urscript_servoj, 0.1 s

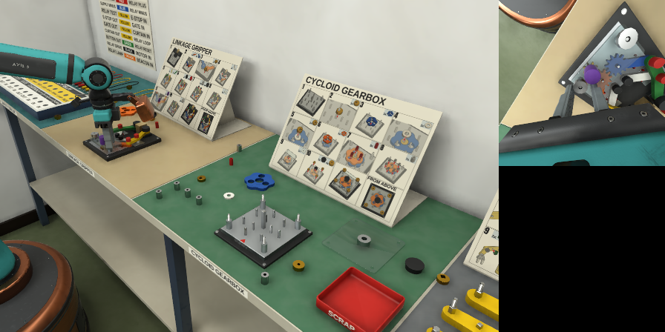R joints 43 -11 118 0 74 12, 400 -321 897, 0 0 -100, 82 57 0, 30. Base. Camera -473 -1258 1498, 77 39 -50, 44 -90 0
servoj([0.7567, -0.2002, 2.0539, -0.0032, 1.2868, 0.2096])
rq_move(185)
set_base([0.000, 0.000, 0.0000])

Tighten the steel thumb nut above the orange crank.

servoj([0.7584, -0.2004, 2.0552, -0.0001, 1.2844, 0.1490])
set_base([0.000, 0.000, 0.0001])
